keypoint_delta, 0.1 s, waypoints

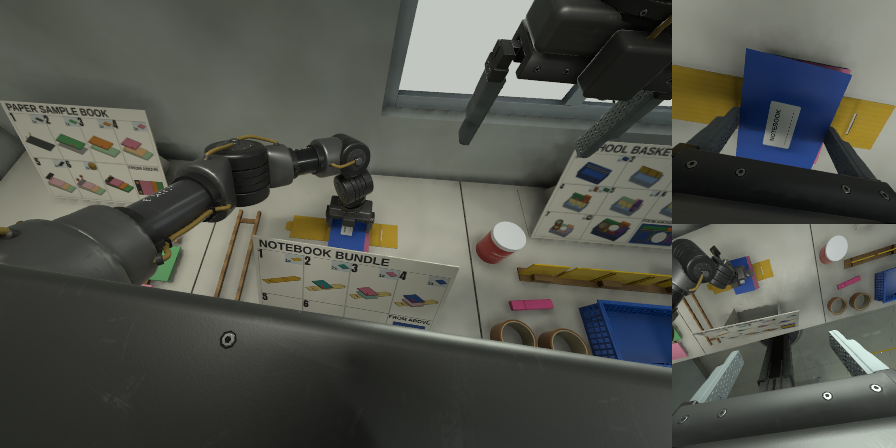R 198 210 214, 0 100 0, 99 0 -15, 110. L 38 738 387, -1 100 0, 99 1 -16, 104. Base. Head 9 62. Camera 782, 0 88 47, 100 0 0

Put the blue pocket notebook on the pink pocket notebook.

R498500501 L509508500495499506509501494 B499500500 E500499
